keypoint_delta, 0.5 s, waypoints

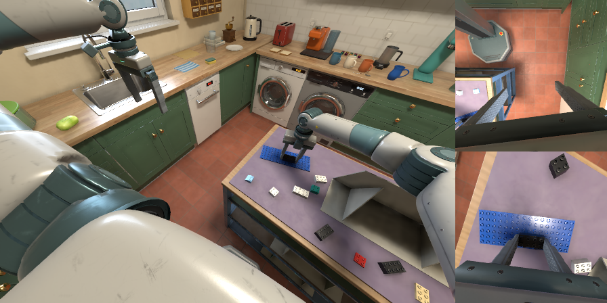R 319 634 469, 0 100 0, 93 0 -37, 63. L -289 326 496, 0 100 0, -86 0 51, 128. Base. Camera 1530, 0 78 63, 100 0 0

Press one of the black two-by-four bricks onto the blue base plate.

R500508500508500496490500503 L500500500 B500500500
